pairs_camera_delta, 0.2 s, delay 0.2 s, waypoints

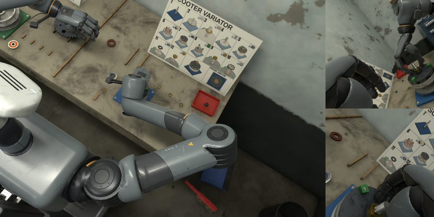R -106 -95 1119, -17 37 91, 36 -84 41, 32, tips 16 22 123, 26 71 125, 6 71 125, -13 40 67. L -289 -278 1072, 37 48 80, -89 -5 44, 31, tips 17 -23 123, 26 -70 124, 6 -71 125, -15 -71 121. Base. Camera 1106, 17 -38 -91

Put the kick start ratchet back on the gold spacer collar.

R: position x=+3 y=-6 z=-18 rotation rx=-0.3 ry=+0.0 rz=-0.1 thumb thumb_x=+0 thumb_y=+0 thumb_z=+0 index index_x=+0 index_y=-1 index_z=+0 middle middle_x=+0 middle_y=+0 middle_z=+0 ring ring_x=+0 ring_y=+0 ring_z=+0 | L: rotation rx=+0.1 ry=-0.3 rz=-0.3 grip=-1 thumb thumb_x=+0 thumb_y=+0 thumb_z=+0 index index_x=+0 index_y=+1 index_z=+0 middle middle_x=+0 middle_y=+0 middle_z=+0 ring ring_x=+0 ring_y=+0 ring_z=+0 | base forward=+0 left=+0 turn_left=+0.0
